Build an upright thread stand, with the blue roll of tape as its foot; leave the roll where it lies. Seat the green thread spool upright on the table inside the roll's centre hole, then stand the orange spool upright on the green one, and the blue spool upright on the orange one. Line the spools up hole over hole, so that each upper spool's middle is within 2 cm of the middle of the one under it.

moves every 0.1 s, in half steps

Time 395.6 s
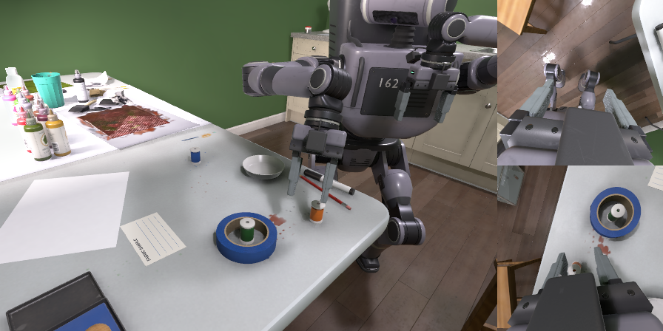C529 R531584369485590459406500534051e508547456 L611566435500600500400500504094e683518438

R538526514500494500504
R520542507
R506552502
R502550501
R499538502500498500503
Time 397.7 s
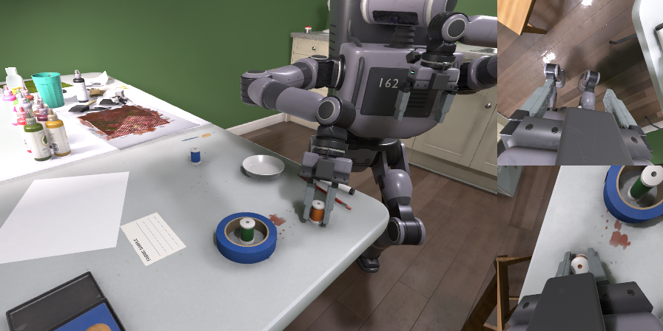C529 R536599372486590459405500531029e507553456 L611566435500600500400500504094e683518438

R500500500500500500490
R500500500500500500490
R500498500500500500490
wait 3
R500494500
R502486501
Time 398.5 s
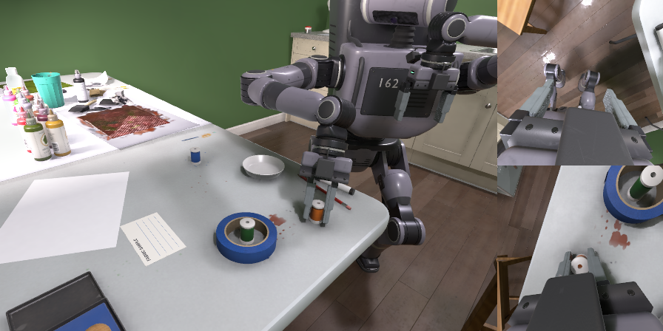C529 R536599372486590459405500531028e507553456 L611566435500600500400500504094e683518438

R501474498
R500464497
R501454498
R500450500e501472498
R490454497500502500500 Le500500500
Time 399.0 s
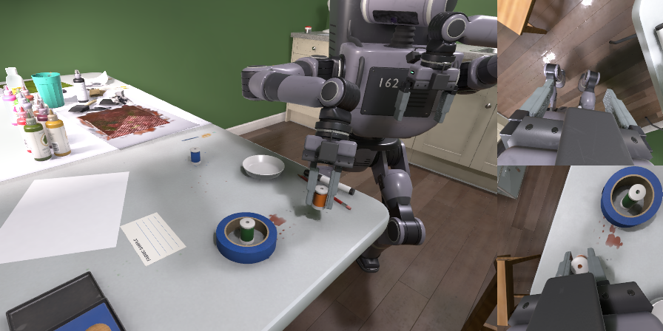C529 R537589372486590459405500531028e507549456 L611566435500600500400500504094e683517438

R475464490500504500500e503482500
R460482482500506500500
R451484478500508500500
R445498478500510500500
R442502476500510500500
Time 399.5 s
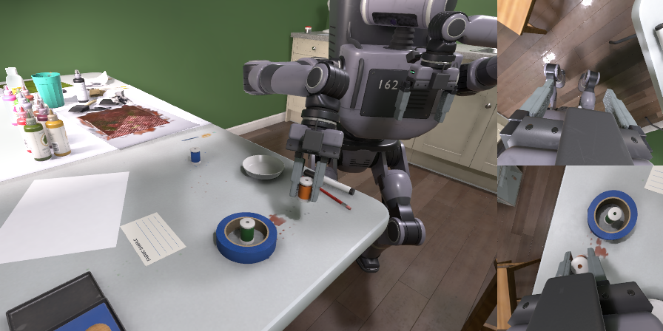C529 R526583367484590460407500537028e508546455 L611566435500600500400500504094e683518438

R442502476500510500500
R442500476500510500500
R442498476499510502500
R442496476499508502500
R445496475499508502500
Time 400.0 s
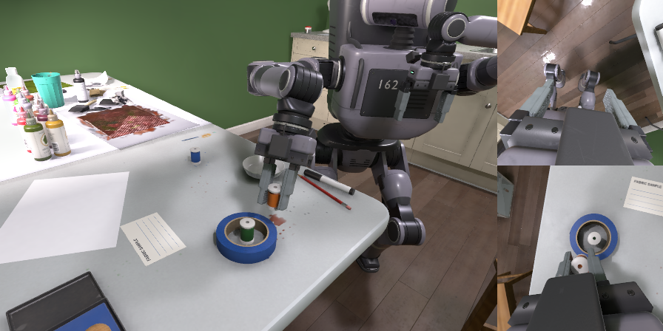C529 R511583361480590461411500545028e511546453 L611566435500600500400500504094e683518438

R448498478500510500500
R458502481500508500500
R469504484499506502500
R481508492
R490510497
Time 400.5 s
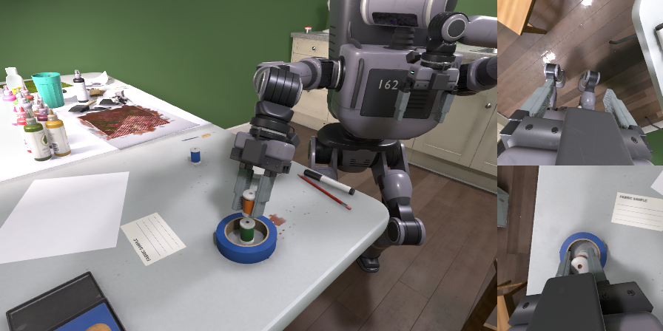C529 R501584356478590462414500550028e517546448 L611566435500600500400500504094e683518438

hold
hold
hold
hold
R500502500
R502506501
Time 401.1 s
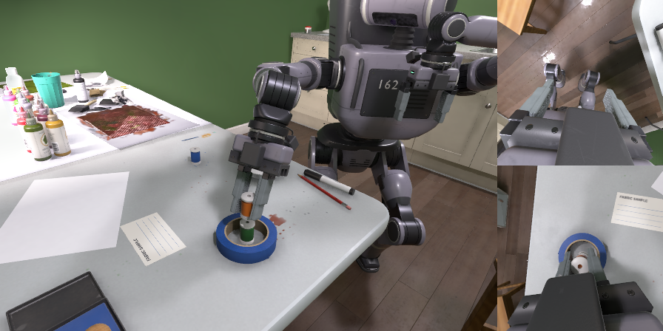C529 R500585356478590462414500550028e517546448 L611566435500600500400500504094e683518438

R502510501
R500512500
R500512500
R500510500
R500508500
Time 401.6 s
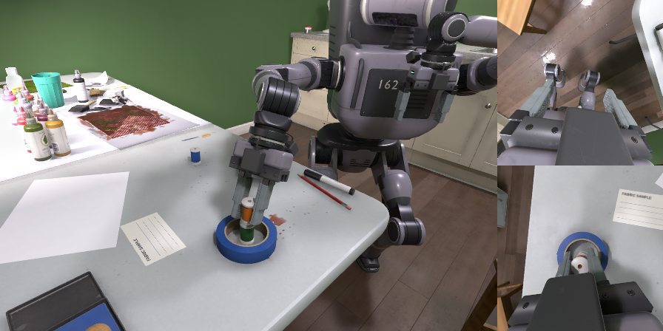C529 R500588356478590462414500550028e516547449 L611566435500600500400500504094e683518438

R500506500
R500504500
R499504502
hold
hold
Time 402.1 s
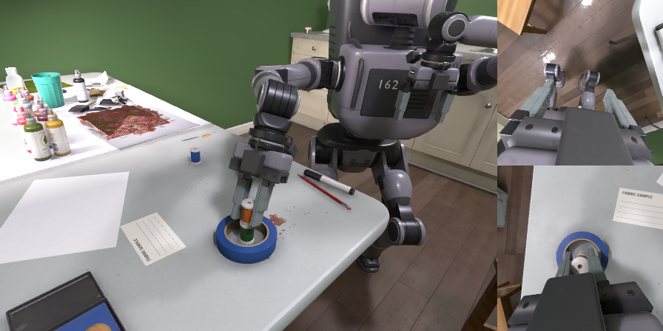C529 R500589357478590462414500550028e516548449 L611566435500600500400500504094e683518438

R500502500
hold
R500502500500500500515
R500502500500500500506
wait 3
R501498498500500500509
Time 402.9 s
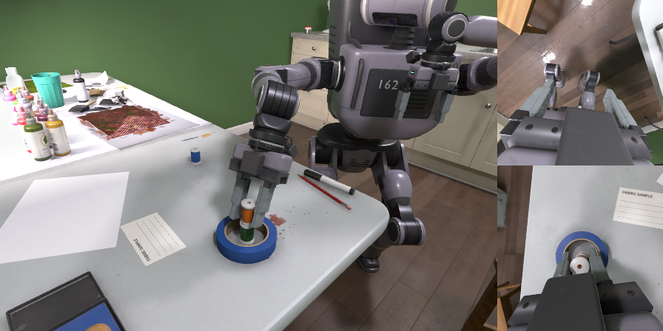C529 R500589357478590462414500550034e515548449 L611566435500600500400500504094e683518438

hold
hold
hold
hold
hold
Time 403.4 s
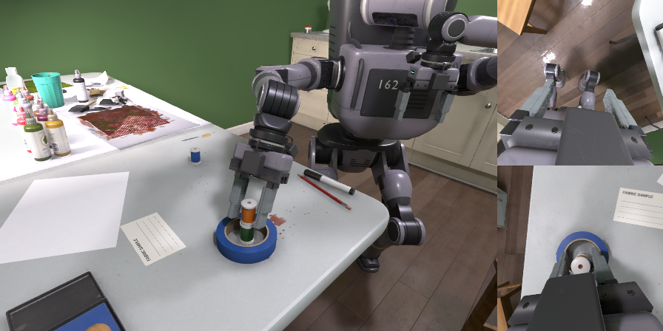C529 R500589356478590462414500550043e516548449 L611566435500600500400500504094e683518438

hold
R500500500500500500508
hold
hold
hold
R500496503e495490503 Le501490496
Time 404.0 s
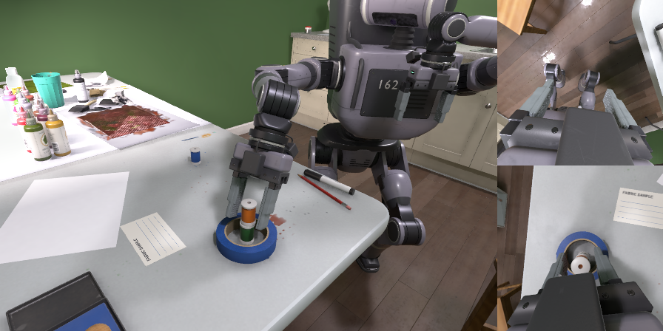C529 R500589356478590462414500550051e516548449 L611566435500600500400500504094e683518438

R502490507
R504482511
R508480515
R510468519
R515462523500500500504
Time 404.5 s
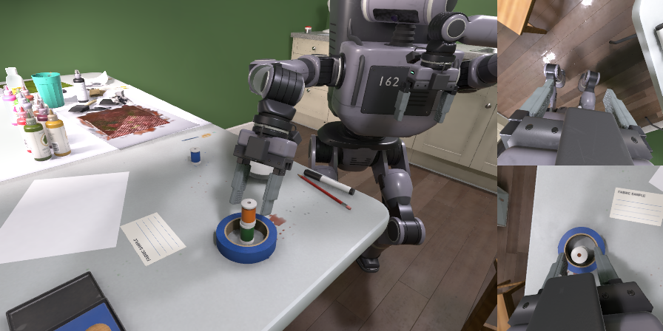C529 R502583360477590462414500550051e512545452 L611566435500600500400500504094e683517438

R511460530
R505462535501502498500
R487478547501506498500
R472494555500508500500
R462504562500510500500
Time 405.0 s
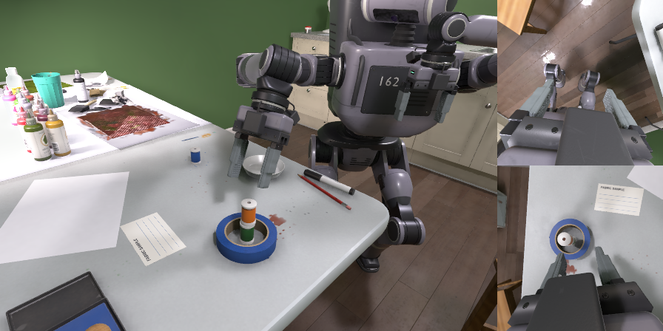C529 R500577372476590463416500554055e503543461 L611566435500600500400500504094e683517438

R459506562501510498500
R460508563501510498500
R460508563500510500503
R462508562500510500500
R461506559501510498500
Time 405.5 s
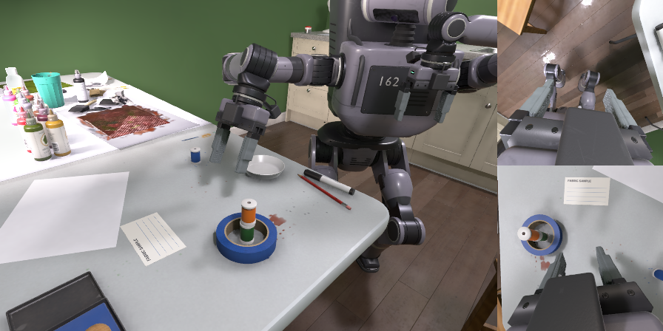C529 R489578389473590465421500562058e493545476 L611566435500600500400500504094e683517438

R462506562501510498495
R462504565500510500500
R462504565500512500500
R462504565502512501504
R462506565503510500514
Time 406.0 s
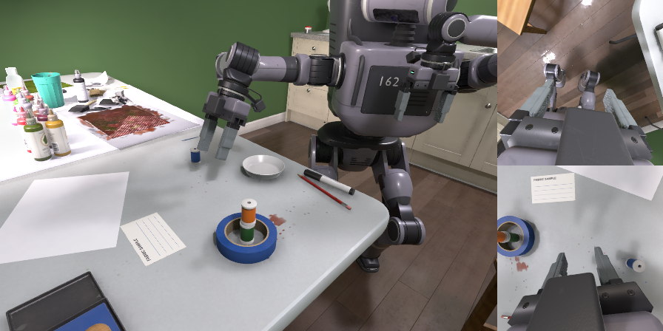C529 R479580406469590468428500569052e487547491 L611566435500600500400500504094e683517438

R462506565501510498500
R462506565500510500500
R463504563500510500500
R460504563500510500485
R462506562500510500500
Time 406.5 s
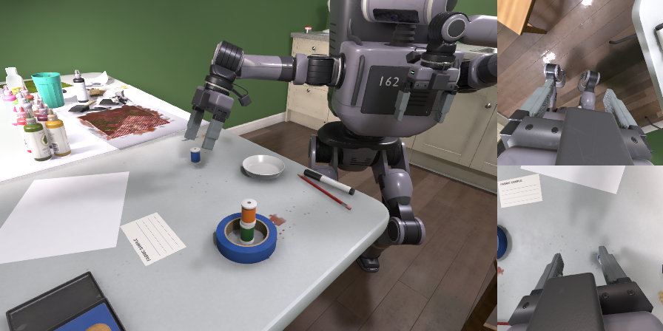C529 R469581423467590471435500576066e484549507 L611566435500600500400500504094e683517438

R464510559500510500500
R469516553500510500497
R482532534e502510533
R492546516
R498552506
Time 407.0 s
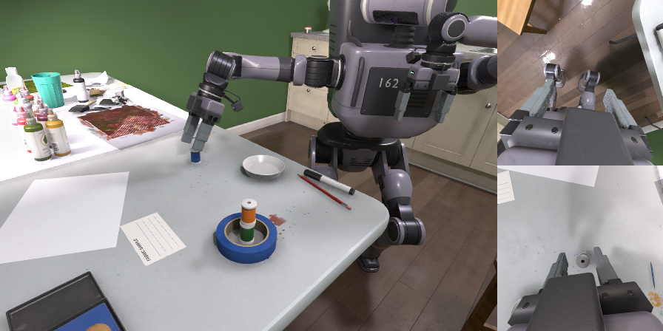C529 R464589432465590473439500579050e485551518 L611566435500600500400500504094e683518438

R499546502500500500497
R500542500501500498507
R500534500
R500524500
R501514498
